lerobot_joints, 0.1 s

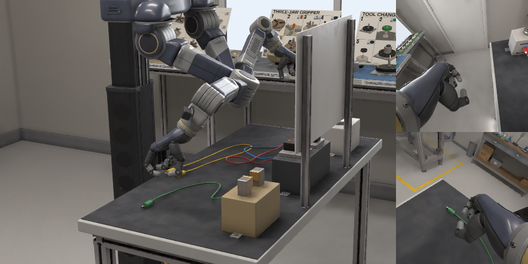R joints 2 63 83 87 -98 -81 97, 250 -576 921, 6 -27 -96, -100 -7 -4, 10, tips 18 29 106, 18 65 108, 6 44 74, -10 40 66, -21 39 60. L joints -25 43 71 128 -12 -115 -34, 401 305 1003, 8 -25 -97, -95 -31 0, 10, tips 17 -29 107, 18 -65 108, 6 -43 74, -10 -40 66, -21 -39 59. Torso joints 606. Base. Camera 906 -2071 1519, -34 90 -28, 94 34 -3
{"right_j1.pos": 1.7, "right_j2.pos": 62.9, "right_j3.pos": 83.5, "right_j4.pos": 87.4, "right_j5.pos": -97.7, "right_j6.pos": -80.9, "right_j7.pos": 96.8, "right_grip.pos": 11, "right_thumb_x.pos": 17.7, "right_thumb_y.pos": 28.9, "right_thumb_z.pos": 106.3, "right_index_x.pos": 17.6, "right_index_y.pos": 64.9, "right_index_z.pos": 107.8, "right_middle_x.pos": 6.3, "right_middle_y.pos": 43.6, "right_middle_z.pos": 74.2, "right_ring_x.pos": -10.1, "right_ring_y.pos": 40.0, "right_ring_z.pos": 66.1, "right_little_x.pos": -21.5, "right_little_y.pos": 38.9, "right_little_z.pos": 59.7, "left_j1.pos": -25.3, "left_j2.pos": 42.8, "left_j3.pos": 70.6, "left_j4.pos": 127.9, "left_j5.pos": -11.5, "left_j6.pos": -114.7, "left_j7.pos": -34.0, "left_grip.pos": 11, "left_thumb_x.pos": 17.5, "left_thumb_y.pos": -29.0, "left_thumb_z.pos": 106.5, "left_index_x.pos": 17.8, "left_index_y.pos": -65.0, "left_index_z.pos": 107.8, "left_middle_x.pos": 6.5, "left_middle_y.pos": -43.4, "left_middle_z.pos": 73.8, "left_ring_x.pos": -9.6, "left_ring_y.pos": -40.1, "left_ring_z.pos": 65.8, "left_little_x.pos": -21.2, "left_little_y.pos": -39.3, "left_little_z.pos": 59.2, "t1.pos": 606.3, "forward.pos": 0.0, "left.pos": 0.0, "turn_left.pos": 0.0}

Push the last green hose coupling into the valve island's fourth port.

{"right_j1.pos": 5.2, "right_j2.pos": 61.9, "right_j3.pos": 84.0, "right_j4.pos": 83.1, "right_j5.pos": -99.5, "right_j6.pos": -84.8, "right_j7.pos": 105.3, "right_grip.pos": 11, "right_thumb_x.pos": 17.7, "right_thumb_y.pos": 28.8, "right_thumb_z.pos": 106.3, "right_index_x.pos": 17.5, "right_index_y.pos": 64.4, "right_index_z.pos": 107.7, "right_middle_x.pos": 6.3, "right_middle_y.pos": 43.7, "right_middle_z.pos": 74.4, "right_ring_x.pos": -10.1, "right_ring_y.pos": 39.9, "right_ring_z.pos": 66.1, "right_little_x.pos": -20.9, "right_little_y.pos": 39.0, "right_little_z.pos": 59.1, "left_j1.pos": -25.3, "left_j2.pos": 42.8, "left_j3.pos": 70.5, "left_j4.pos": 127.9, "left_j5.pos": -11.5, "left_j6.pos": -114.7, "left_j7.pos": -33.9, "left_grip.pos": 11, "left_thumb_x.pos": 17.6, "left_thumb_y.pos": -29.1, "left_thumb_z.pos": 106.5, "left_index_x.pos": 17.7, "left_index_y.pos": -65.0, "left_index_z.pos": 107.9, "left_middle_x.pos": 6.5, "left_middle_y.pos": -43.6, "left_middle_z.pos": 73.7, "left_ring_x.pos": -9.7, "left_ring_y.pos": -40.1, "left_ring_z.pos": 65.1, "left_little_x.pos": -21.3, "left_little_y.pos": -39.5, "left_little_z.pos": 58.6, "t1.pos": 606.2, "forward.pos": -0.1, "left.pos": 0.1, "turn_left.pos": 0.0}
